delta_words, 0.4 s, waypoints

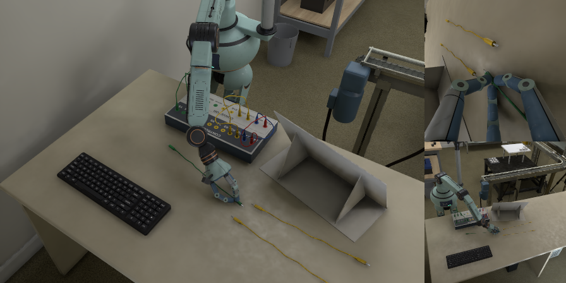R 69 1137 837, 51 67 -54, -45 75 49, 10, tips 0 -16 147, 10 0 143, -12 0 143. Base. Camera 1147, 0 71 70, 100 0 0

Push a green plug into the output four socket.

R right 2 down 11 near 1 tipaway 0 close 3t500500500i481495488m520496488 B500500500
